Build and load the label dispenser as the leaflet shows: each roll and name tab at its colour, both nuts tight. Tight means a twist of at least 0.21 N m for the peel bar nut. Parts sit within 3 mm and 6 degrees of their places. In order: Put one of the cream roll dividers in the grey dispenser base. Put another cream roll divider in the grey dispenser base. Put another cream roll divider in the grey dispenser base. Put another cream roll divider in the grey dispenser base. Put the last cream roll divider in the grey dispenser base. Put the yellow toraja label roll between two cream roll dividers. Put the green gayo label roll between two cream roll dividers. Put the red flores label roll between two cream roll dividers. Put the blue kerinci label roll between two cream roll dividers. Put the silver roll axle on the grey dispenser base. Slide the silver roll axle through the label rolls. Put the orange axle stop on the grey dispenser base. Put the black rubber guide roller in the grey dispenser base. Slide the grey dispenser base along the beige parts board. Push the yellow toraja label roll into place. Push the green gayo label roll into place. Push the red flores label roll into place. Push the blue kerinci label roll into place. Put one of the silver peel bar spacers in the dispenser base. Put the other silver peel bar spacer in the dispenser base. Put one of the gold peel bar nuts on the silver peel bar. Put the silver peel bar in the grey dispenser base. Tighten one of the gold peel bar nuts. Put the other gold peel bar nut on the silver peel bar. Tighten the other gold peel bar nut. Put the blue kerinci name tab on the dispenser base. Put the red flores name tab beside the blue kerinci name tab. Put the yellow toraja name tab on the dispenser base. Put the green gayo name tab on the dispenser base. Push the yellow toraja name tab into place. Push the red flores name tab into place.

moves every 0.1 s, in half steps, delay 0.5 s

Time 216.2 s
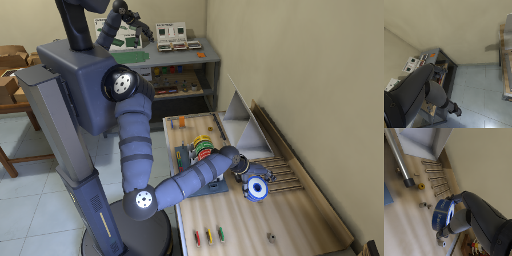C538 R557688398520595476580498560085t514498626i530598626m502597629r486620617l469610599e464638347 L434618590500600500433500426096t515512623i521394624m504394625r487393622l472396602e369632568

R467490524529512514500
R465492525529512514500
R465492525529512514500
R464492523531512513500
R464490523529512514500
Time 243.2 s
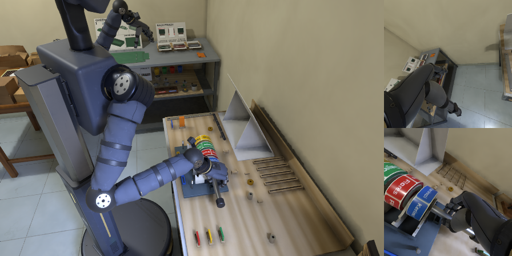C538 R522700417495599515597501522013t516531624i522560626m504559625r487558621l473555609e432654363 L434618590500600500433500426096t515512623i521394624m504394625r487393622l472396602e369632568

R496500510
R497500510
hold
R499498503
R498498501
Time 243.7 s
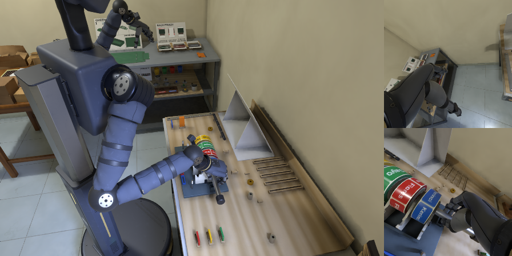C538 R522700420495599515597501523013t515531625i522559626m504559625r487558621l473555609e432656365 L434618590500600500433500426096t515512623i521394624m504394625r487393622l472396602e369632568

hold
hold
hold
hold
hold
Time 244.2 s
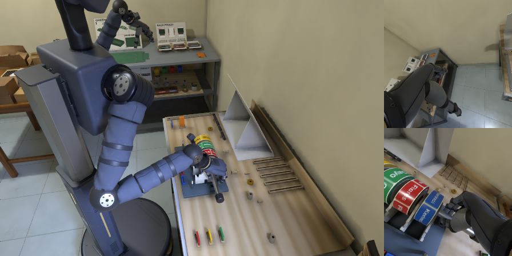C538 R522700422495599515597501522013t515531625i522560626m504559625r487558621l473555609e432657366 L434618590500600500433500426096t515512623i521394624m504394625r487393622l472396602e369632568

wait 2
R498500501t500519494i499488496m500494498r500498499
Rt500502500i500499500m500499500r500499500
Rt500499500i500501500m500501500r500501500l500501500
Rt500498500i500502500m500503500r500503500l500503500
Rt500497499i500503499m500504499r500504500l500505500
Rt500494499i500507499m500507499r500508500l501508500
Rt500488499i500516499m500514500r500513500l499518501
Rt500489500i499514500m500513501l499515501
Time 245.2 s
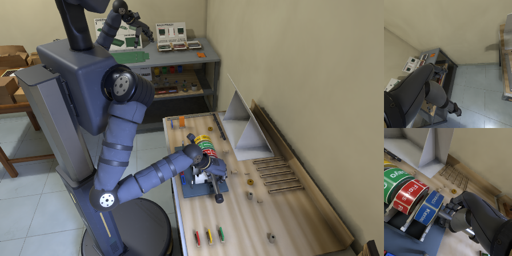C538 R522700422495599515597501522016t516529625i522561626m504560625r487558621l473555609e432657367 L434618590500600500433500426096t515512623i521394624m504394625r487393622l472396602e369632568

Rt500493500i499508500r500510500l499512500
Rl500507499
hold
hold
Rt500501500
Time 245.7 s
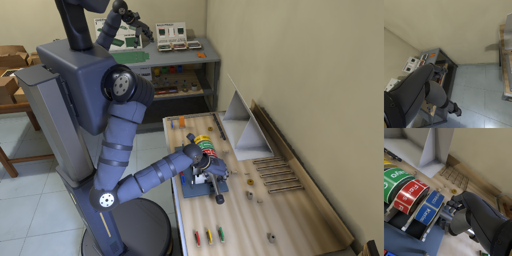C538 R521700422495599515597501523037t515520624i522573625m504572625r487570621l473570610e432657367 L434618590500600500433500426096t515512623i521394624m504394625r487393622l472396602e369632568

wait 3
R501500493
R503502481
R507502465501502497500
R511502448501504497500
R511502437
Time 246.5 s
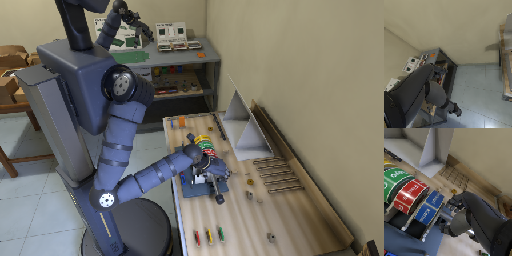C538 R522700422495599515597501523046t515517624i521578625m504577625r487577621l473580609e432657367 L434618590500600500433500426096t515512623i521394624m504394625r487393622l472396602e369632568

R510502435500504500500
R510502435
R512502435500504500500e492478481
R511500443e490492496
R509500458499502498500
